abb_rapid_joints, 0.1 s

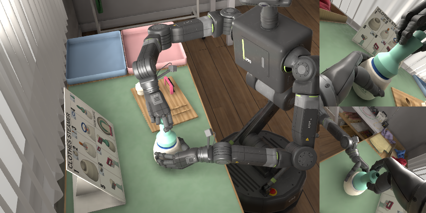R joints 101 17 -78 68 105 -70 -29, 577 26 191, 0 0 -100, 18 98 0, 34, tips 15 23 124, 24 72 125, 7 72 125, -10 41 57, -22 42 51. L joints 32 26 -31 98 55 -27 59, 582 35 60, 17 -95 -26, -99 -17 -1, 96, tips 16 17 120, 22 -98 126, 4 -101 126, -12 -103 122, -28 -98 106. Torso joints 194. Base. Camera 1044 879 1192, -34 -64 -68, -83 54 -9
T_ROB_R: MoveAbsJ [100.9,16.7,-78.3,68.0,105.2,-69.7,-29.4], vmax, fine, tool0;
T_ROB_R: g_MoveTo 33.7;
T_ROB_R: Set_thumb [14.9,23.4,124.0];
T_ROB_R: Set_index [23.8,72.1,125.4];
T_ROB_R: Set_middle [6.6,72.0,125.2];
T_ROB_R: Set_ring [-9.7,41.4,56.7];
T_ROB_R: Set_little [-21.9,41.7,51.3];
T_ROB_L: MoveAbsJ [32.0,25.6,-31.1,97.6,55.4,-27.2,59.3], vmax, fine, tool0;
T_ROB_L: g_MoveTo 96.0;
T_ROB_L: Set_thumb [16.1,17.5,120.4];
T_ROB_L: Set_index [21.6,-98.3,126.4];
T_ROB_L: Set_middle [4.4,-101.4,126.2];
T_ROB_L: Set_ring [-12.0,-102.9,122.0];
T_ROB_L: Set_little [-28.3,-97.6,105.9];
Set_torso [194.3];
Set_base [0.0,0.0,0.0];

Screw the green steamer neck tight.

T_ROB_R: MoveAbsJ [105.0,20.3,-85.1,78.5,95.2,-61.2,-0.8], vmax, fine, tool0;
T_ROB_R: g_MoveTo 18.3;
T_ROB_R: Set_thumb [16.3,34.5,121.9];
T_ROB_R: Set_index [22.8,66.2,124.4];
T_ROB_R: Set_middle [6.1,64.9,123.1];
T_ROB_R: Set_ring [-10.2,42.2,55.9];
T_ROB_R: Set_little [-21.4,41.3,51.3];
T_ROB_L: MoveAbsJ [31.9,25.5,-30.9,97.7,55.0,-27.9,60.0], vmax, fine, tool0;
T_ROB_L: g_MoveTo 87.2;
T_ROB_L: Set_thumb [14.5,3.9,123.2];
T_ROB_L: Set_index [20.7,-86.9,128.5];
T_ROB_L: Set_middle [3.9,-92.8,127.0];
T_ROB_L: Set_ring [-12.2,-95.2,123.5];
T_ROB_L: Set_little [-28.2,-98.4,105.6];
Set_base [0.0,-0.2,0.0];
